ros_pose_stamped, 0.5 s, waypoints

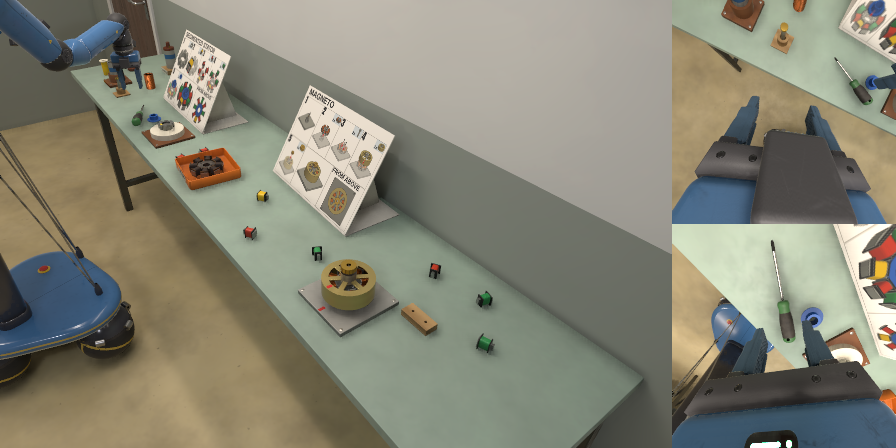R 575 -13 135, 0 0 -100, 75 -66 0, 50. L 448 241 242, 52 0 -86, 0 -100 0, 68. Base. Camera -401 -1775 836, 64 50 -59, 62 -78 1
right_pose: {position: {x: 0.5752, y: -0.0127, z: 0.1347}, orientation: {x: -0.912, y: -0.410, z: 0.000, w: 0.000}}
right_gripper: {position: 0.0499}
left_pose: {position: {x: 0.4484, y: 0.2412, z: 0.2420}, orientation: {x: -0.963, y: -0.002, z: -0.268, w: 0.000}}
left_gripper: {position: 0.0678}
base: {forward: 0.0000, left: 0.0000, turn_left: 0.000}

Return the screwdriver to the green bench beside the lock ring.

finished: true
